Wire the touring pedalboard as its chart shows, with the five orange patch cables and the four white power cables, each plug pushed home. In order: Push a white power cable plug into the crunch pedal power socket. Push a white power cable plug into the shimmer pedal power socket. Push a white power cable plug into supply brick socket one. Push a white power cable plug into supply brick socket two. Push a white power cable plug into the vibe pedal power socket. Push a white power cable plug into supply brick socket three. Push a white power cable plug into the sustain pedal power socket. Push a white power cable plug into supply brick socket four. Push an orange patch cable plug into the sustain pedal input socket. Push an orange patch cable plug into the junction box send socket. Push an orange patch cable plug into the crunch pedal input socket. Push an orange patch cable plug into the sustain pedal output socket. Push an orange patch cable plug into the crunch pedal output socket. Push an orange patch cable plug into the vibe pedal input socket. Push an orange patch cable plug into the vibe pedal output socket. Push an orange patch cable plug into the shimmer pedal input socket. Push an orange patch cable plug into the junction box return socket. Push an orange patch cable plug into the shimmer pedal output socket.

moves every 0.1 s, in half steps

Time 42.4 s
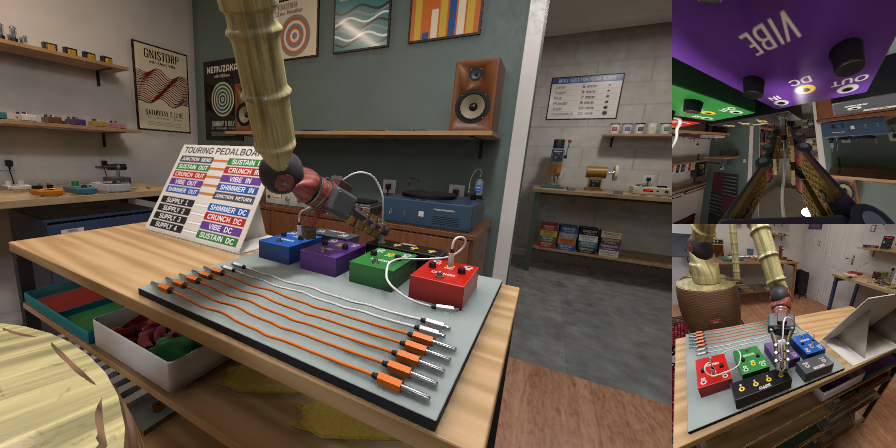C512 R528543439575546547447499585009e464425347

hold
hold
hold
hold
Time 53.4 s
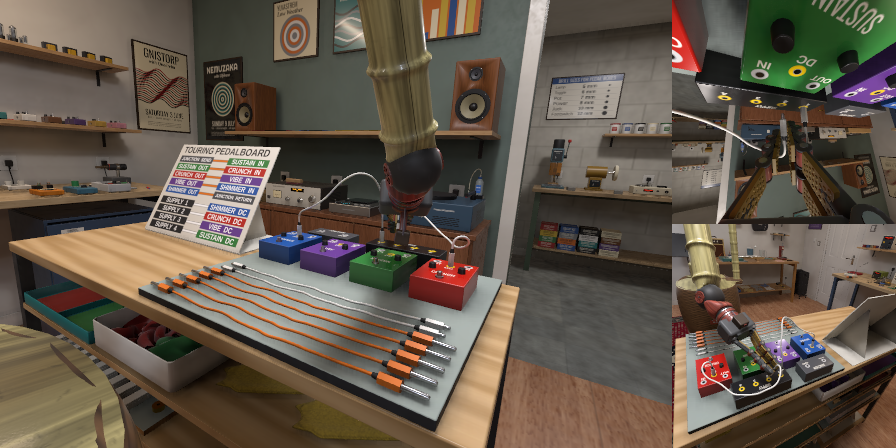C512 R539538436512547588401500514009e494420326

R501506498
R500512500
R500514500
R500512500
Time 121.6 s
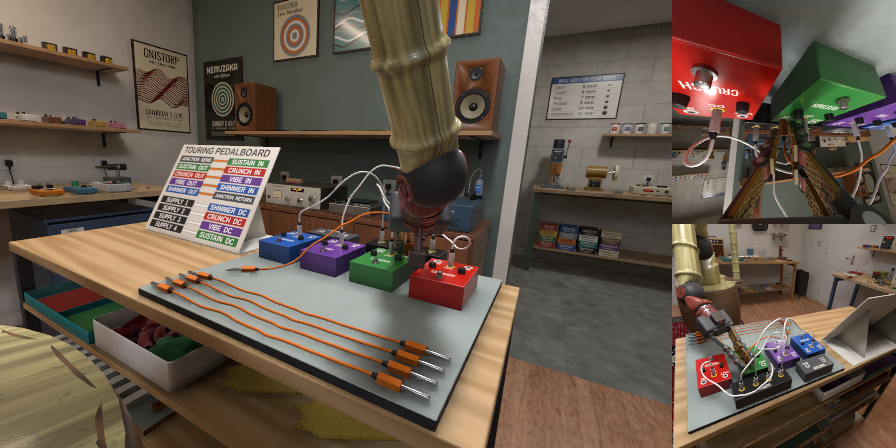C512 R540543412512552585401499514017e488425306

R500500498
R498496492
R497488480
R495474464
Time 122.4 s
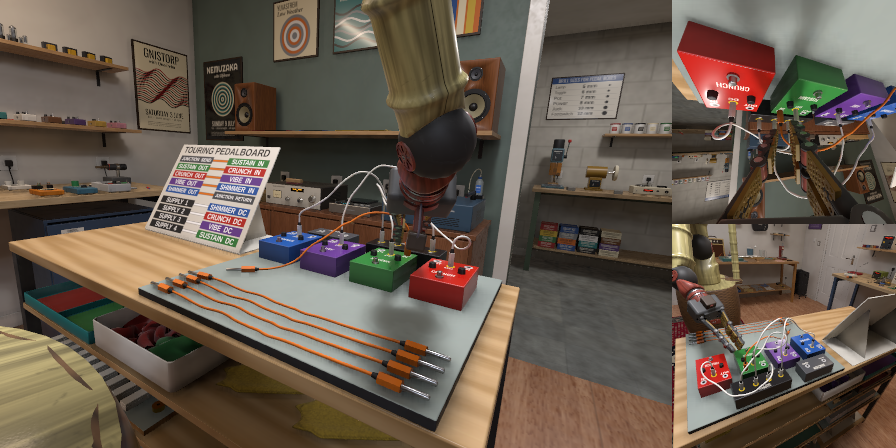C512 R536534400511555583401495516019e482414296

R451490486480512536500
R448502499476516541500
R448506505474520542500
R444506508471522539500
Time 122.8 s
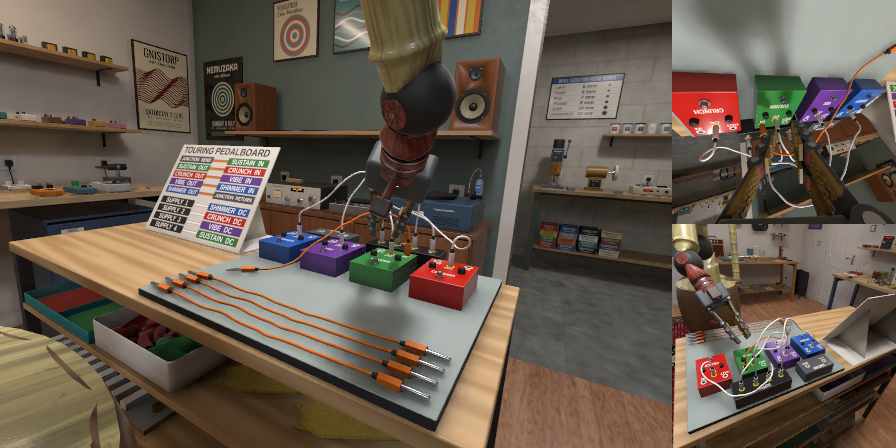C512 R527533398504568574407476528024e480403299

R442506507470524537500
R442508509470526535500
R446510508469528531500
R451510509470528526500
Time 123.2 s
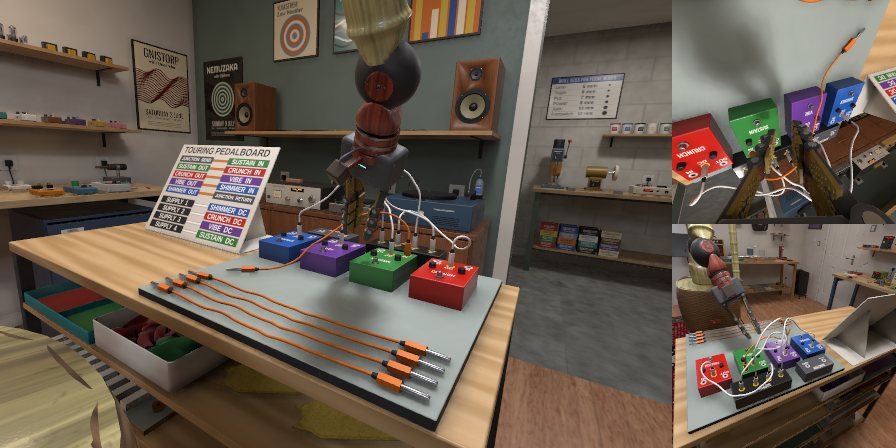C512 R513534400497584555425462554024e479395308

R454508508472526522500
R456508505474526519500
R456508505473528515500
R456508507472530513500
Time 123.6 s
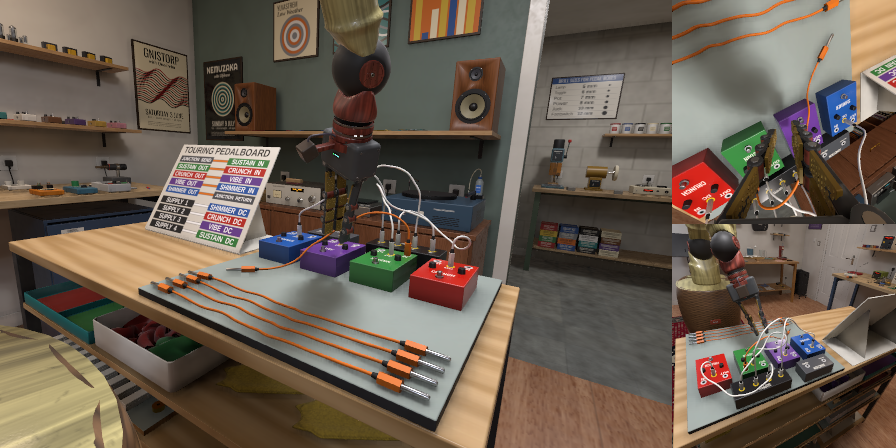C512 R503535402494592538443466575024e476392316

R454508508472532511500
R451510509469534508500
R449510509468538504500
R447510510469540500500
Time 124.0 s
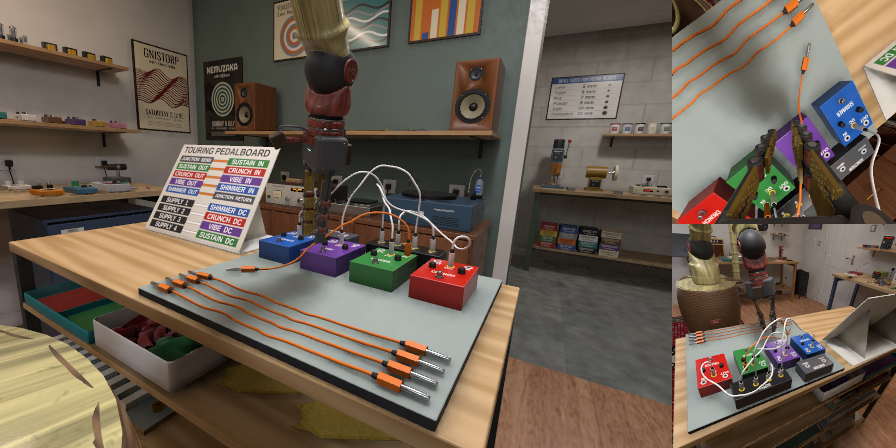C512 R493536404495598520463479590024e470395324

R445508510470540497500
R449504509476532496500
R454504506484522496500
R466504503493512498500
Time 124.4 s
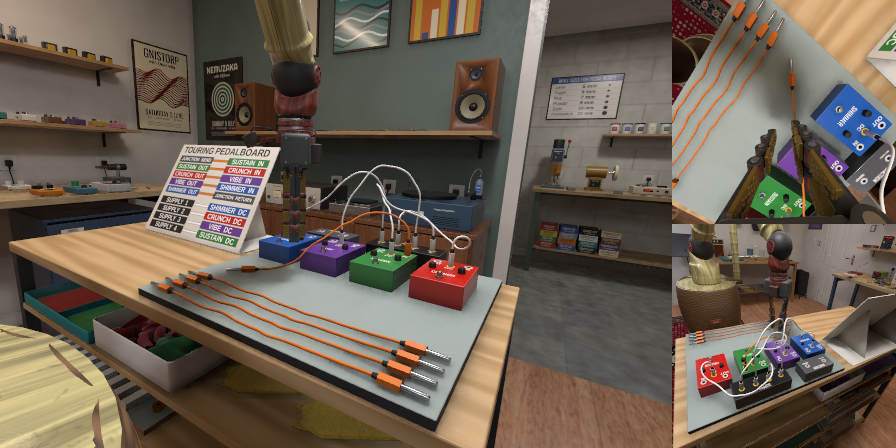C512 R481537407501600500489500599024e463399331

R478504502
R490502501
hold
hold
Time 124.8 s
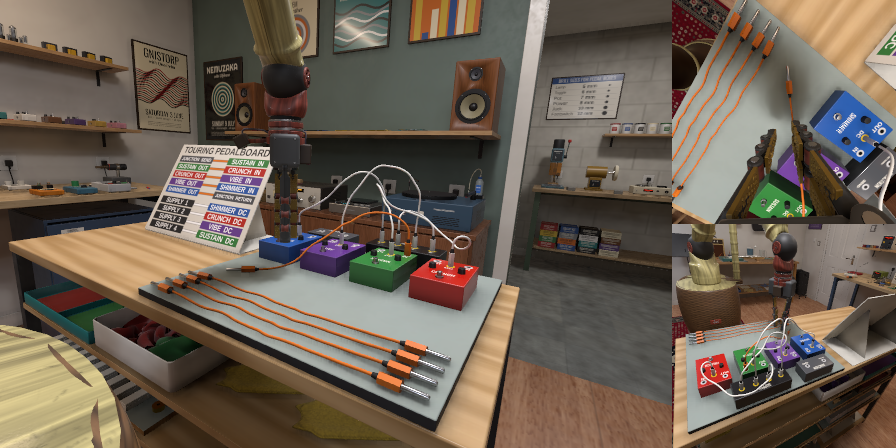C512 R478538408501600500490501600024e462399332

R497502497
R485508500
R469518502
R455530503500498500500
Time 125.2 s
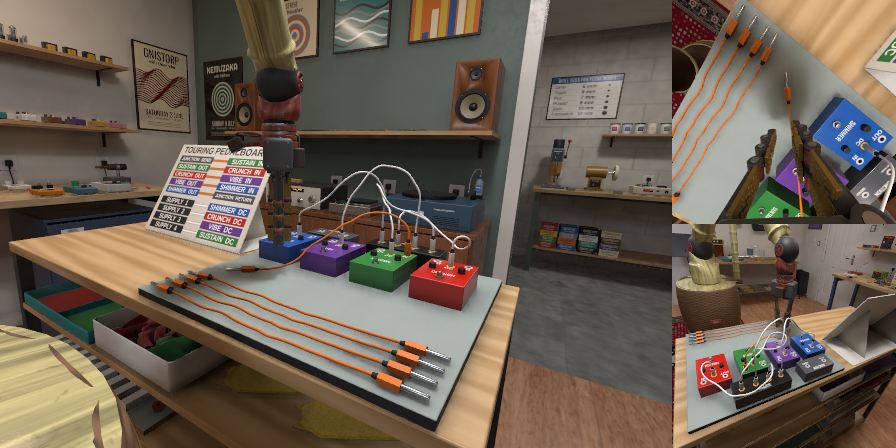C512 R474540408501600500490500600024e460400333

R447538503500496500500
R446544506500496502500
R452548504500496502500
R471550501
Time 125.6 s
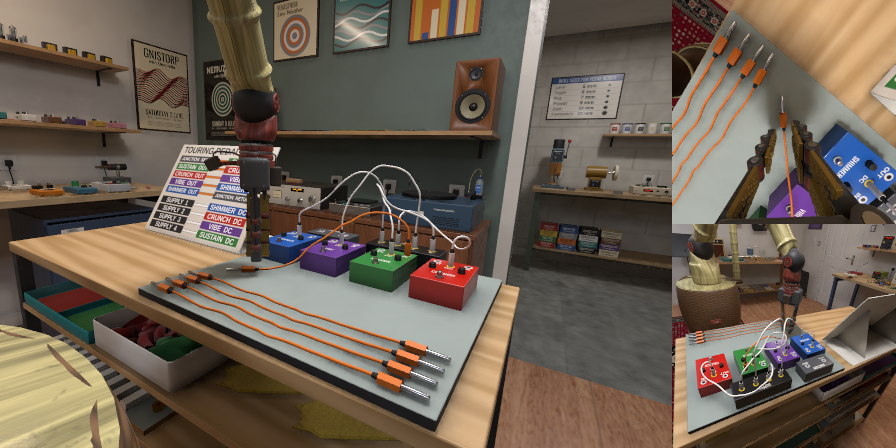C512 R463549410500600499488501599024e455404339

R493546498
R501534498
R501522498
R500510498
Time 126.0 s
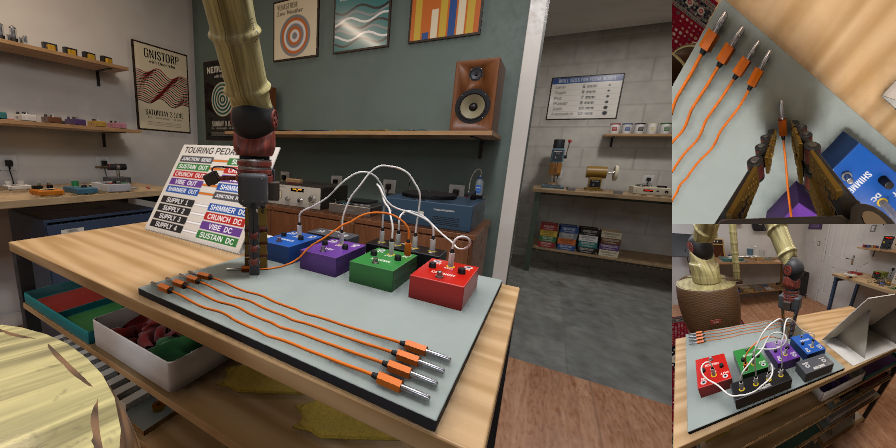C512 R462556410500600499487501599024e455408342

R500510498
R500510498500500500490
R500510498500500500490
R500510498500500500490
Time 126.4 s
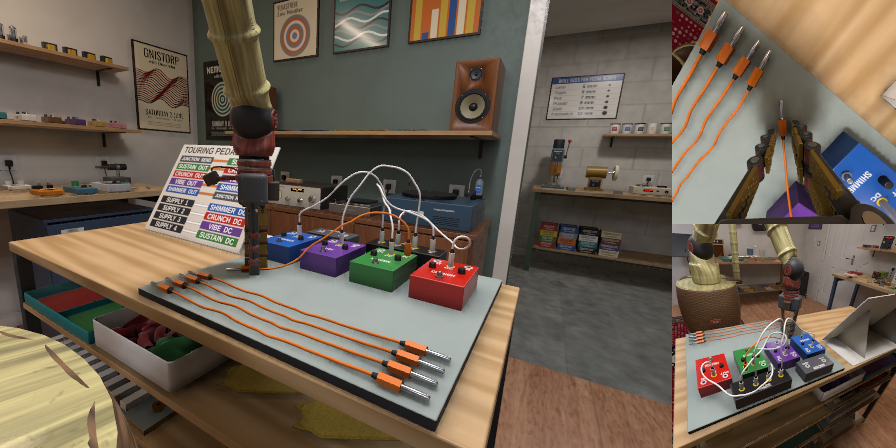C512 R462556410500600499487501599024e455409342

hold
hold
R501510496500500500490
R500508494500500500492
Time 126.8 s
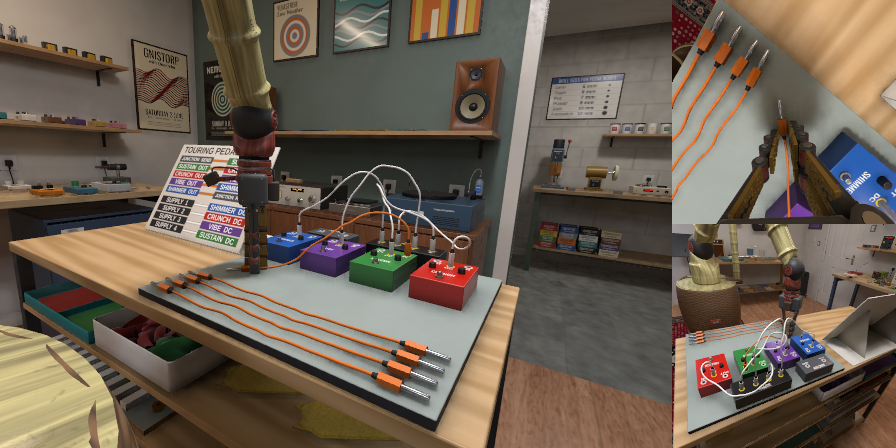C512 R462556411500600499487501599016e455409342

R500508494500500500492
R500508494500500500492
hold
R500508494500500500493
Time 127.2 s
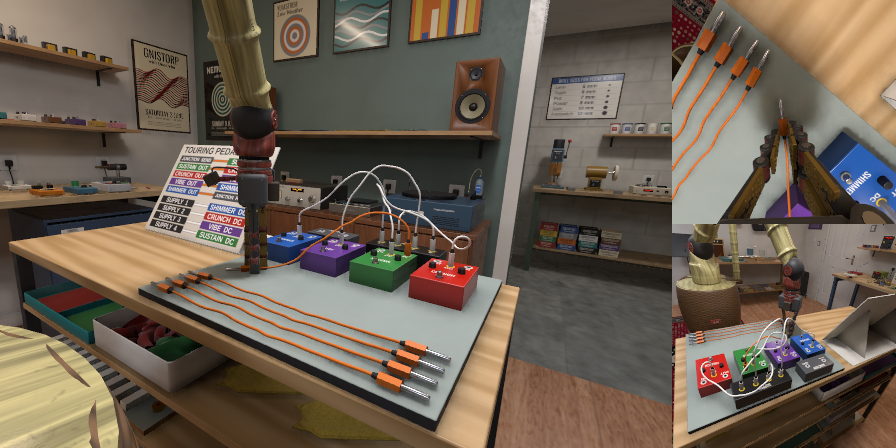C512 R462556410500600500487500599013e455409342

R500508494500500500493
R500508494500500500494
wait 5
R500490494
R500468494
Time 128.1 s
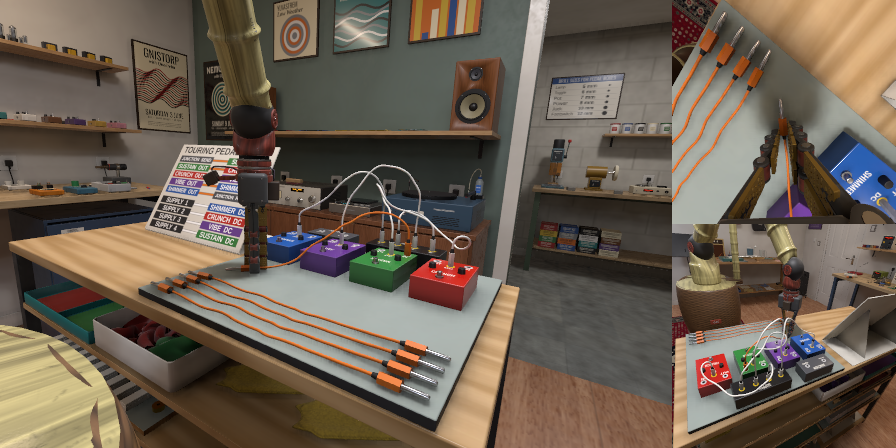C512 R462555410500600500488500599013e455408342

R500440498502498500500
R502422501503496497500
R521418519511488487500
R545422540521480478500
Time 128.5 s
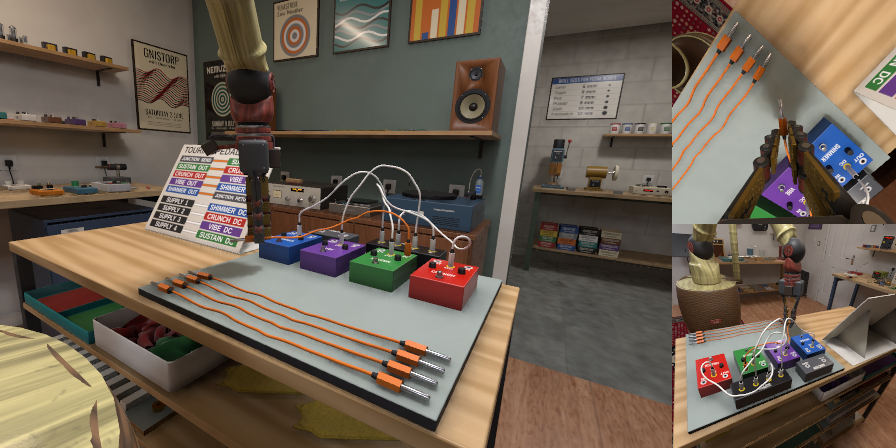C512 R464541412504600504483496599013e454400334

R566436557527476470500
R579446566528474466500
R582458570529474461500
R578462571529474460500
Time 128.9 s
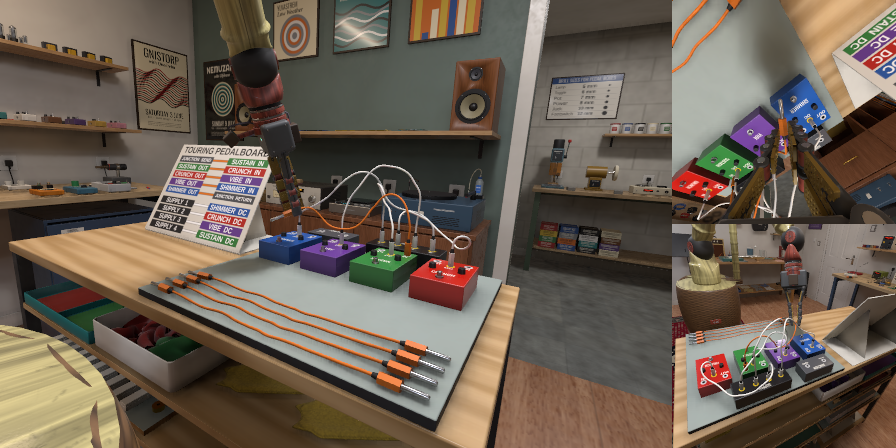C512 R480529426524594526463484591013e454396329

R570468565524476459500
R564472558523478459500
R561478554523478459500
R561478554522480457500
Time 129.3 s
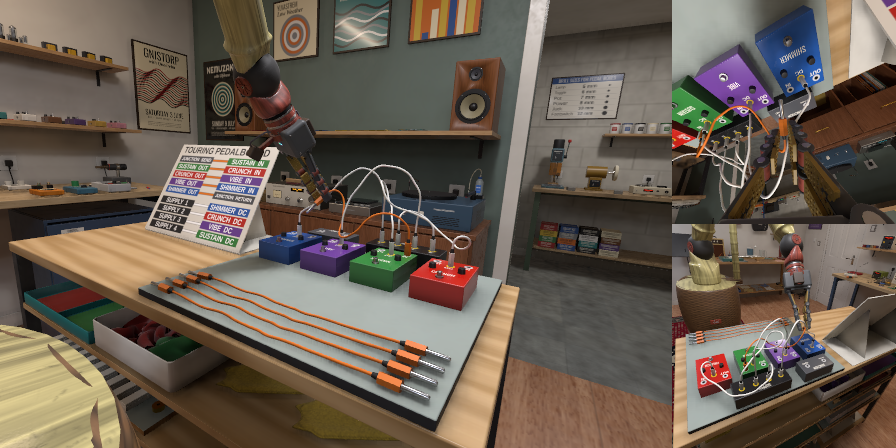C512 R494523439543578546443484581013e455399331

R564486556520482456500
R564498558519482454500
R556518556518484456500
R539538546514488465500
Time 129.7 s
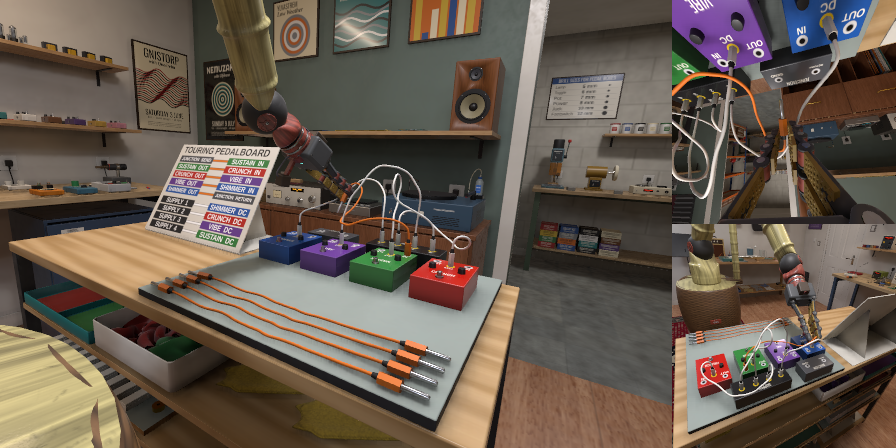C512 R509523453558553561429496570013e457409337

R524548529509492477500
R514548515505496488500
R507538504
R506526499
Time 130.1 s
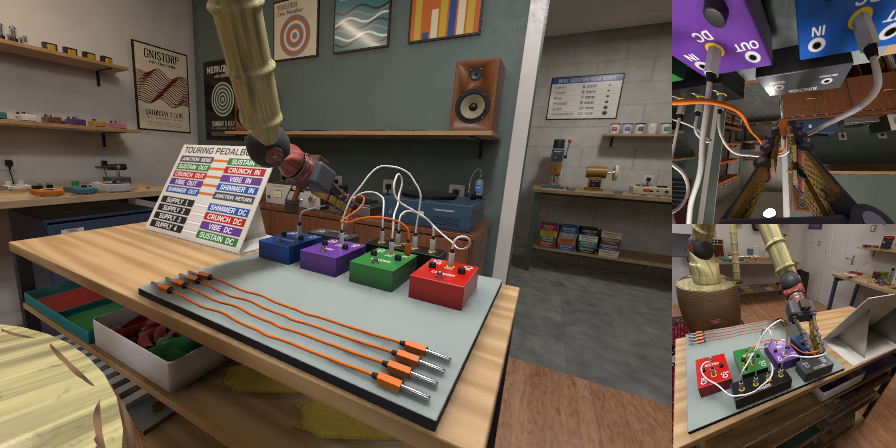C512 R511532457561547564427500569013e459420344

R503512497
R501506496
hold
hold
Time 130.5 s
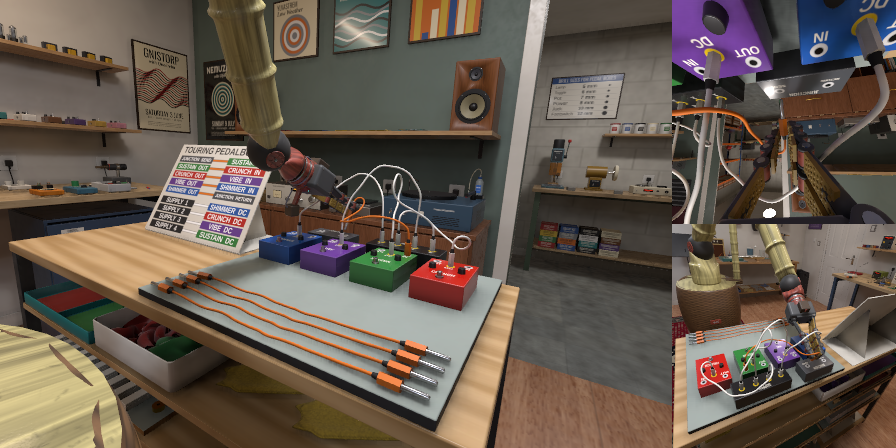C512 R511533457560547564427499569013e459421345

Re497526488
hold
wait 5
R503504497
R505506497
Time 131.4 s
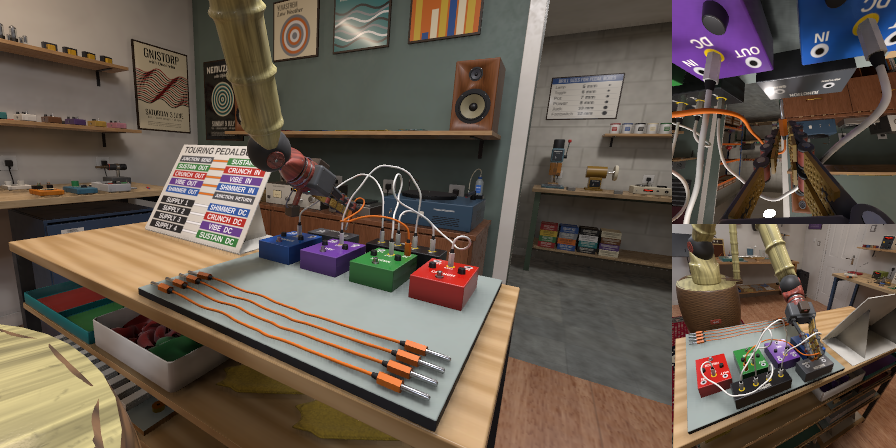C512 R512534457560547564427499569013e459422345

R503508497
R501506496
R501504496
R501502496
hold
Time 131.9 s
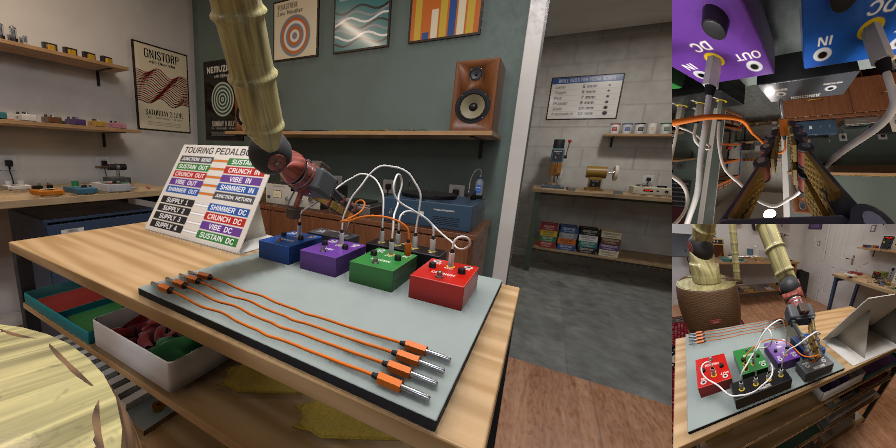C512 R512535457560547564427499569013e459422345

hold
hold
R501504498
R501506498
R501506498
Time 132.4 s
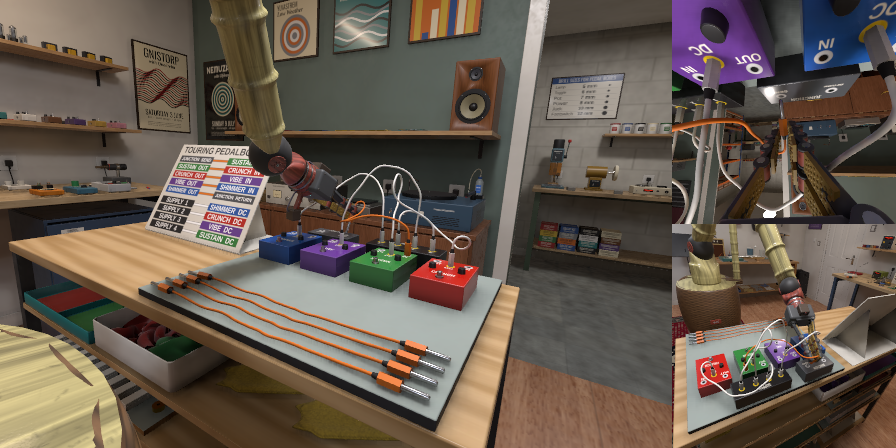C512 R512536457560547564427500569013e459423346

R501504496
R501506496
R501510496
R501510498
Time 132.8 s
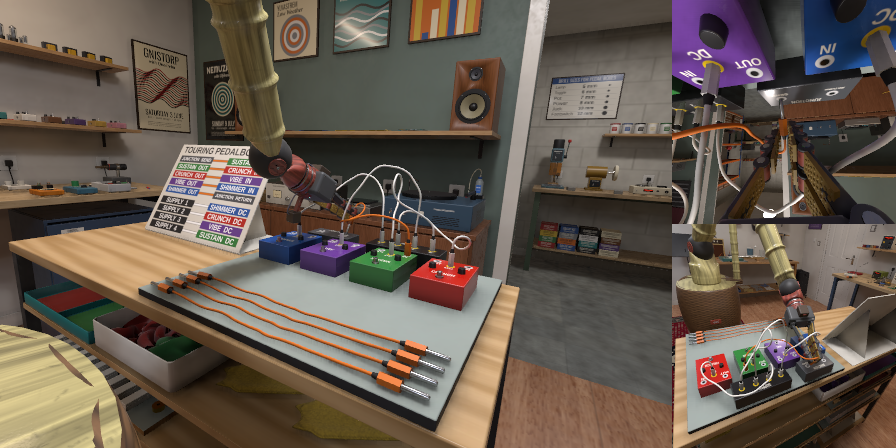C512 R512537457560547564427499569013e460424346

R499510496
R496506493
R492502485
R486502479
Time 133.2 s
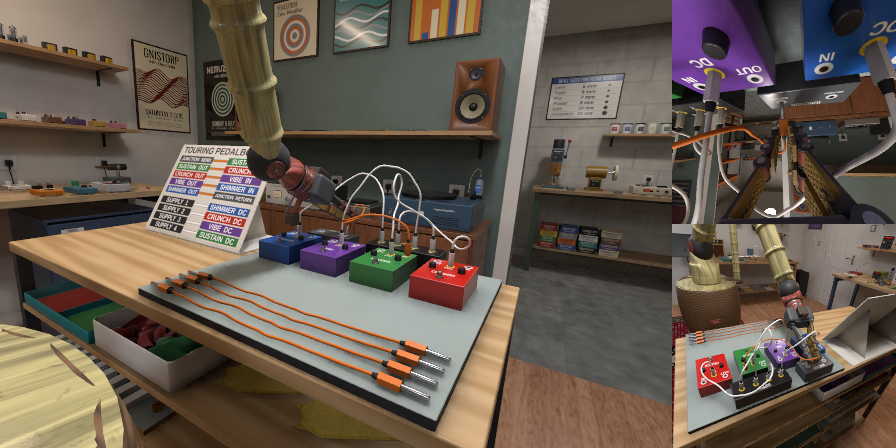C512 R512538456561546565427499569013e459424346

R483504473
R481506476
R484506479
R490504484
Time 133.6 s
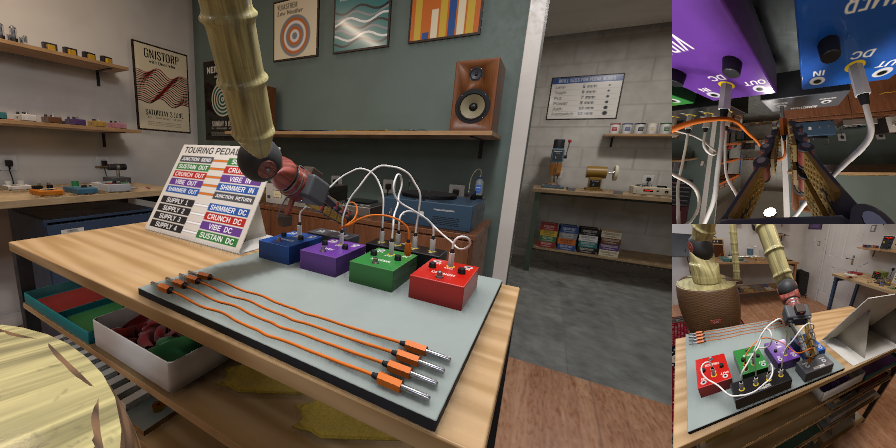C512 R508538453561546565427499569013e457423344

R495504489
R501506496
R504506499
hold
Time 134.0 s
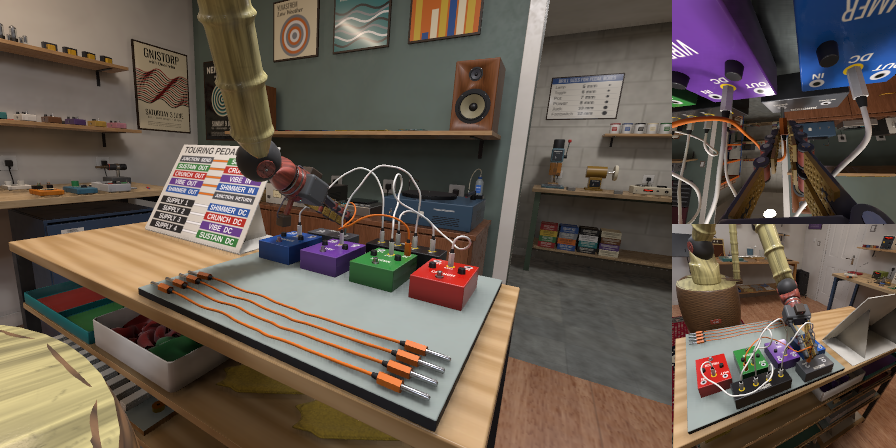C512 R508538452560547565427499569013e457423344

hold
hold
R501514496
R500524494
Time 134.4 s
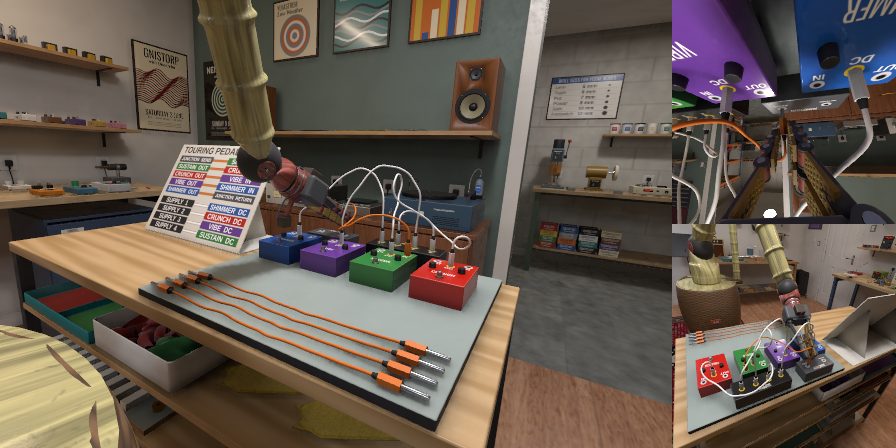C512 R508539452560547565427499569013e457423345

R500532494
R500532494
R498538492
R498540492
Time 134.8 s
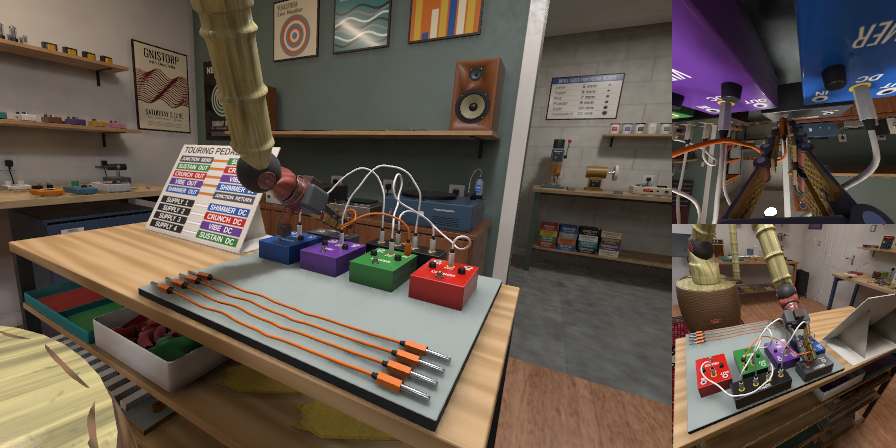C512 R508543452561545565427499569013e458426346

R498532492
R498524492
R496516493
R496506493
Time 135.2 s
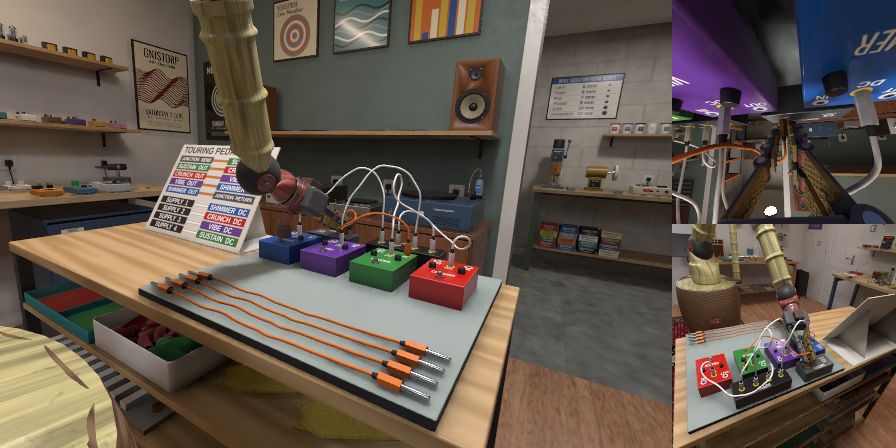C512 R508543452561545565428499569013e458427347

R496502493
R498498492
hold
hold
R496496493500500500514
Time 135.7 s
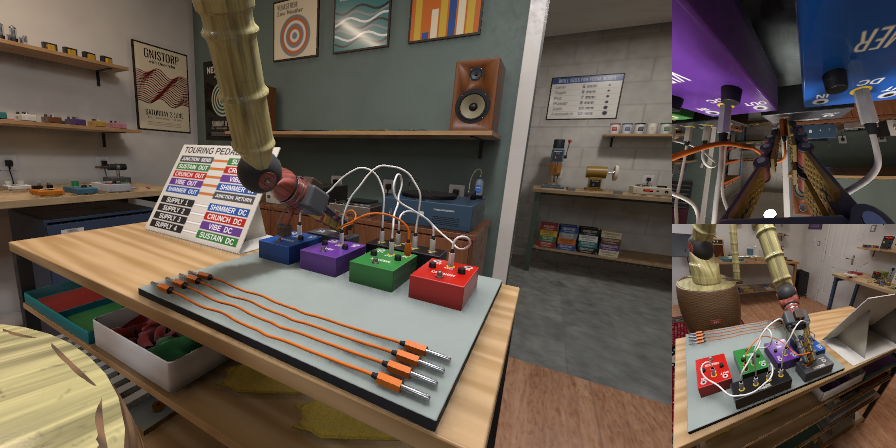C512 R508543452561546565427499569013e458426346

R496496493500500500506
hold
hold
hold
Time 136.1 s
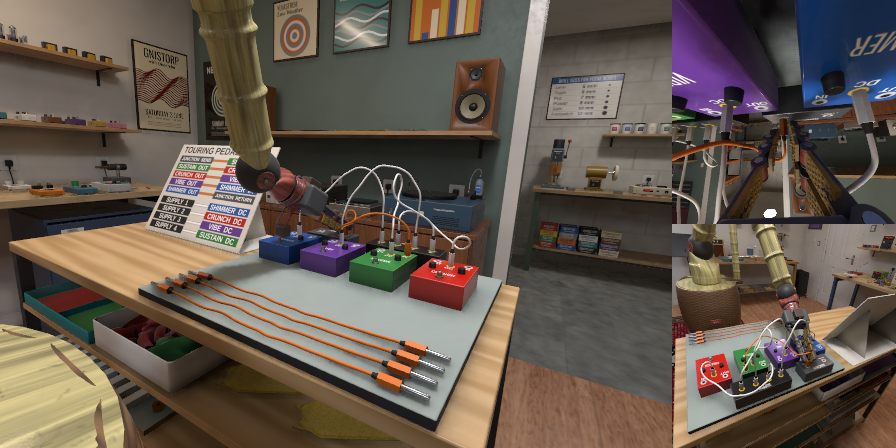C512 R507543451561546565427499569019e457426346

hold
R499498494
R487490483
R476472471
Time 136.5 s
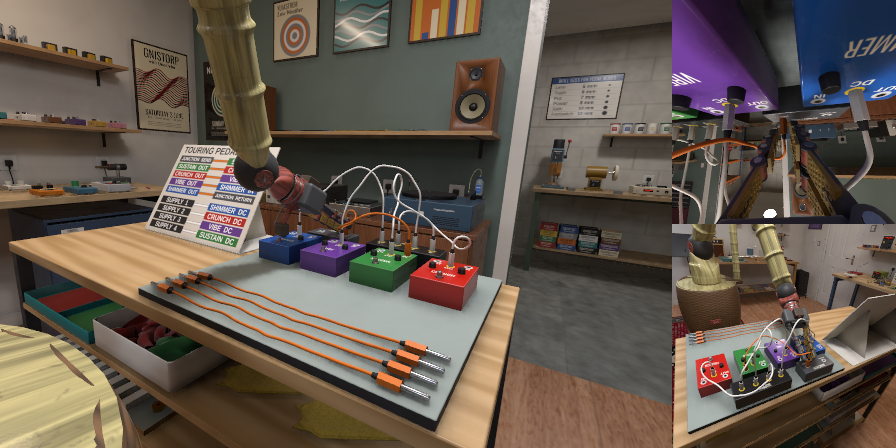C512 R507542451561546565427499569019e456424345

R470454462
R467436459496500499500
R464422458484496496500
R469422452471492491500
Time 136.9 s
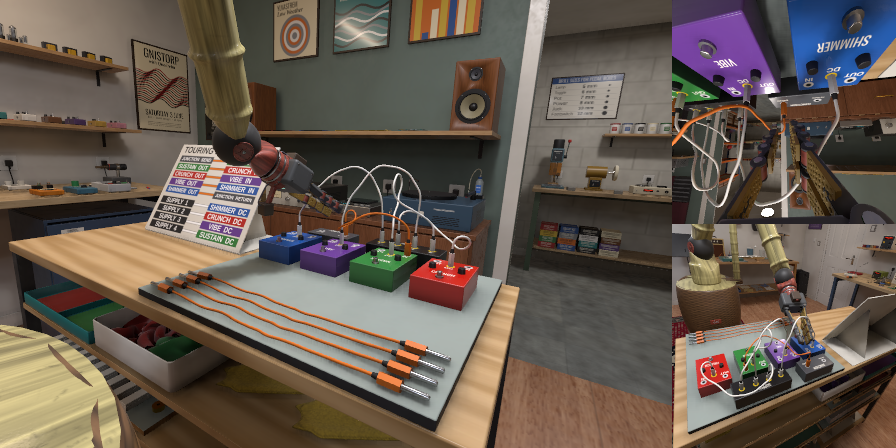C512 R499529442560548563426503567019e452412336

R478434446460488488500
R491460434451484488500
R507486422448482491500
R519506414449478493500
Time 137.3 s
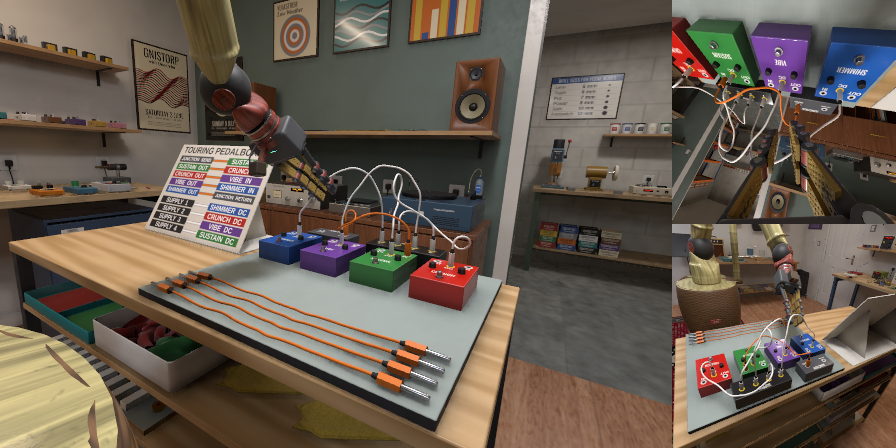C512 R496519431559560554421527556019e451397324

R526516415449476493500
R528522416449474495500
R526526417450472498500
R528524414453468502500
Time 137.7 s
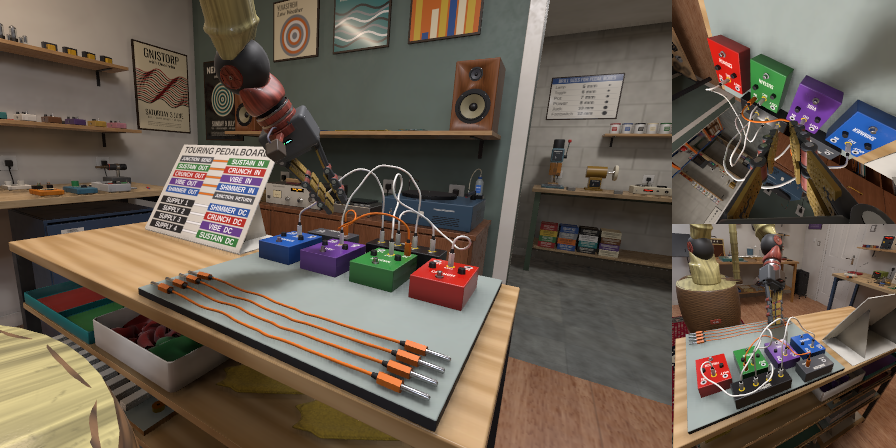C512 R502522411552577537415547522019e455391318

R527524411453466504500
R527524411456464507500
R526526415459464510500
R527528419464462511500
